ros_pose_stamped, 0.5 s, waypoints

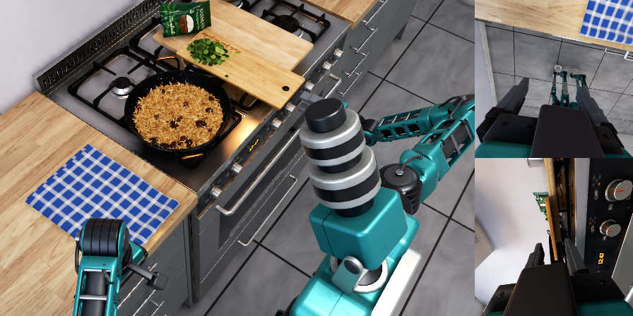R 407 -514 961, 100 4 -3, -2 -5 -100, 42. L 379 256 1130, 0 0 -100, 0 -100 0, 94. Camera 43 445 2038, 30 -50 -81, -82 -57 5
right_pose: {position: {x: 0.4068, y: -0.5139, z: 0.9606}, orientation: {x: -0.529, y: 0.483, z: -0.496, w: 0.491}}
right_gripper: {position: 0.0420}
left_pose: {position: {x: 0.3794, y: 0.2563, z: 1.1297}, orientation: {x: 1.000, y: 0.001, z: 0.000, w: 0.001}}
left_gripper: {position: 0.0940}

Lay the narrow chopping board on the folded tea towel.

right_pose: {position: {x: 0.4077, y: -0.5195, z: 0.9579}, orientation: {x: -0.504, y: 0.496, z: -0.496, w: 0.504}}
left_pose: {position: {x: 0.3786, y: 0.2594, z: 1.1296}, orientation: {x: 1.000, y: 0.001, z: 0.000, w: 0.001}}
